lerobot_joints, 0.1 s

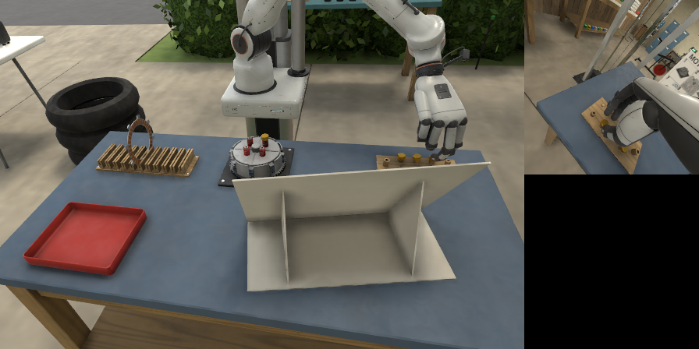R joints -61 32 88 -52 44 59, 465 588 55, 0 -1 -100, 94 33 0, 20, tips 21 46 176, 34 88 178, 9 87 178, -14 58 92, -31 57 83. Torso joints 475. Base. Camera 1304 316 636, -75 -19 -64, -19 98 -7
{"j1.pos": -61.3, "j2.pos": 32.4, "j3.pos": 88.1, "j4.pos": -52.5, "j5.pos": 44.0, "j6.pos": 58.7, "grip.pos": 15, "thumb_x.pos": 21.5, "thumb_y.pos": 45.9, "thumb_z.pos": 176.2, "index_x.pos": 33.8, "index_y.pos": 87.8, "index_z.pos": 177.7, "middle_x.pos": 9.1, "middle_y.pos": 87.4, "middle_z.pos": 177.9, "ring_x.pos": -14.0, "ring_y.pos": 58.0, "ring_z.pos": 92.5, "little_x.pos": -30.6, "little_y.pos": 56.8, "little_z.pos": 83.0, "t1.pos": 474.9, "forward.pos": 0.0, "left.pos": 0.0, "turn_left.pos": 0.0}

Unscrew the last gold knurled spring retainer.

{"j1.pos": -61.4, "j2.pos": 32.2, "j3.pos": 88.0, "j4.pos": -52.4, "j5.pos": 44.5, "j6.pos": 58.5, "grip.pos": 15, "thumb_x.pos": 21.6, "thumb_y.pos": 46.6, "thumb_z.pos": 176.2, "index_x.pos": 33.7, "index_y.pos": 87.5, "index_z.pos": 177.7, "middle_x.pos": 9.1, "middle_y.pos": 87.8, "middle_z.pos": 177.9, "ring_x.pos": -14.1, "ring_y.pos": 57.1, "ring_z.pos": 93.5, "little_x.pos": -30.3, "little_y.pos": 56.5, "little_z.pos": 83.3, "t1.pos": 475.0, "forward.pos": 0.0, "left.pos": 0.0, "turn_left.pos": 0.0}
